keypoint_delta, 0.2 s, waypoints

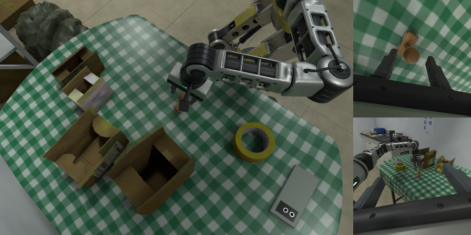R -22 353 890, 12 7 -99, -96 -24 -13, 110. L -20 636 345, -21 97 12, -85 -24 47, 55. Camera 718, -6 92 39, 100 6 0

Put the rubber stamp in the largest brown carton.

R500500500 L498512502500499500500499500
